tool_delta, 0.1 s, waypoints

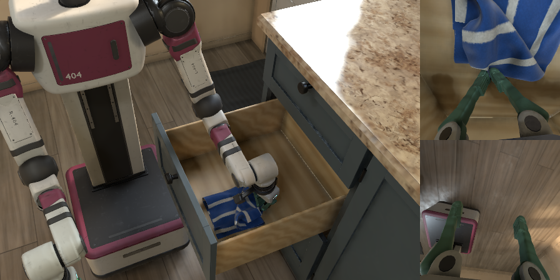R -326 972 348, 0 100 0, -92 0 -39, 100. L 176 1052 677, 11 99 9, -68 1 73, 2. Camera 1506, 1 74 67, 100 -1 0

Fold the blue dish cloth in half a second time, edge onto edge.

R500500500 L501508472497502483498
